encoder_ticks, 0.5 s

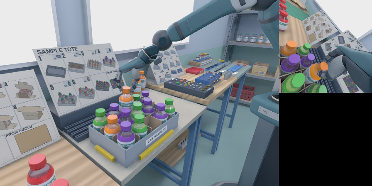R joints 31 31 91 15 0, 636 -324 164, 9 -6 -99, 86 -50 10, 28, tips 16 24 124, 21 67 126, 4 67 125. Torso joints 610. Base. Camera 888 293 412, -42 -83 -37, -90 44 3
2397,2398,3086,2219,2045,28,16,24,124,21,67,126,4,67,125,610,0,0,2048

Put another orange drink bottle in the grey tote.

2397,2407,3095,2200,2045,13,17,45,118,20,53,122,5,61,123,610,0,0,2048
